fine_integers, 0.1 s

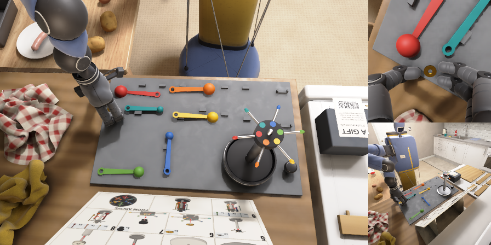R 758 -280 861, 0 0 -100, 79 62 0, 31, tips 0 -28 158, 15 25 160, -15 25 160. Base. Camera 1040 48 1555, -37 -12 -92, -21 98 -5
75831,-27985,86091,13776,28224,-28,3069,0,-2833,15849,1517,2489,15955,-1517,2483,15959,0,0,0

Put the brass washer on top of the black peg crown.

75854,-27978,85945,13770,28224,-18,2445,0,-2591,15853,1517,2089,15955,-1517,2083,15959,-3,-5,3
